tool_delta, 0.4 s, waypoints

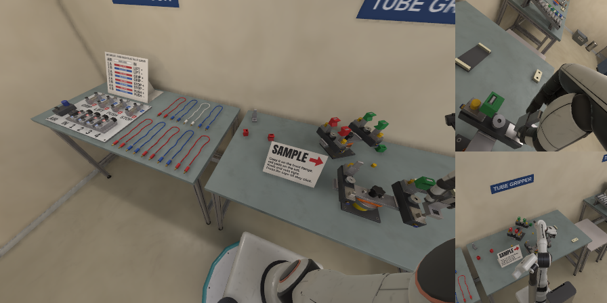R 642 439 183, 1 100 1, 92 -1 -38, 11, tips 22 44 176, 22 89 178, 9 64 89, -14 61 79, -31 59 72. Base. Camera 643, 0 76 65, 100 0 0

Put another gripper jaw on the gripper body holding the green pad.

R501499501500499499489t502518495i503484495m500499500r499500500l501500501
